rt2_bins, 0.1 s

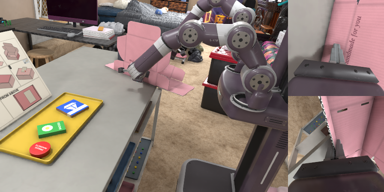R 475 -213 840, 30 33 -89, 32 85 42, 7. L 544 -33 857, 11 -90 -41, -7 -42 90, 0. Base. Camera 287 980 1283, 20 -86 -47, -96 -27 10

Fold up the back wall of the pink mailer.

0 127 127 128 132 126 128 255 127 125 128 130 128 128 255 128 128 128
